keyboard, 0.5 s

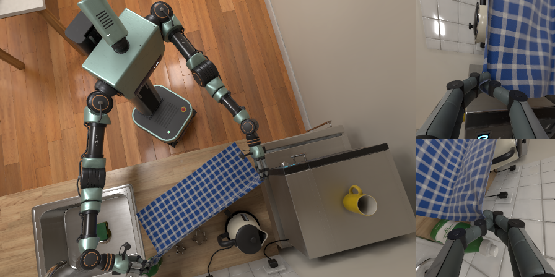R -247 1012 -360, 81 54 -24, 48 -84 -27, 0, tips 0 6 141, 12 3 147, -12 5 146. L 250 1024 0, 26 19 -95, -13 98 16, 0, tips 0 1 144, 12 1 145, -12 -2 147. Camera 1225, 0 99 17, 100 0 0

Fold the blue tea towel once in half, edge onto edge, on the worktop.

R> a4 f8 w5 q1 L> a4 f8 w5 i1 e3
